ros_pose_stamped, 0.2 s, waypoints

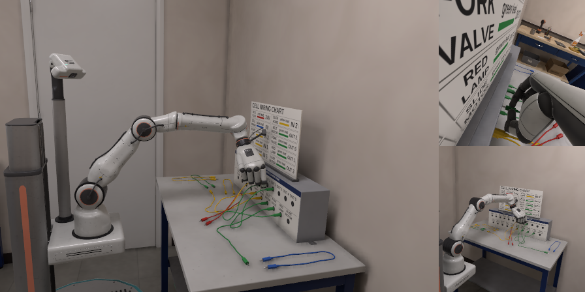R 750 -234 127, 27 1 -96, -19 -98 -7, 0, tips 23 52 154, 27 77 158, 9 65 88, -14 62 78, -32 60 71. Base. Camera 78 -1394 573, 37 91 -20, 93 -37 4
pose: {position: {x: 0.7502, y: -0.2342, z: 0.1273}, orientation: {x: -0.985, y: 0.102, z: -0.135, w: 0.022}}
gripper: {position: 0.0000}
thumb: {thumb_x: 0.0230, thumb_y: 0.0520, thumb_z: 0.1545}
index: {index_x: 0.0269, index_y: 0.0774, index_z: 0.1575}
middle: {middle_x: 0.0091, middle_y: 0.0645, middle_z: 0.0879}
ring: {ring_x: -0.0141, ring_y: 0.0618, ring_z: 0.0781}
little: {little_x: -0.0318, little_y: 0.0600, little_z: 0.0708}
base: {forward: 0.0000, left: 0.0000, turn_left: 0.000}

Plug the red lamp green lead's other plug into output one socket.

pose: {position: {x: 0.7542, y: -0.2347, z: 0.1279}, orientation: {x: -0.985, y: 0.101, z: -0.136, w: 0.022}}
gripper: {position: 0.0004}
thumb: {thumb_x: 0.0263, thumb_y: 0.0636, thumb_z: 0.1489}
index: {index_x: 0.0280, index_y: 0.0672, index_z: 0.1517}
middle: {middle_x: 0.0091, middle_y: 0.0645, middle_z: 0.0885}
ring: {ring_x: -0.0146, ring_y: 0.0617, ring_z: 0.0783}
little: {little_x: -0.0308, little_y: 0.0601, little_z: 0.0718}
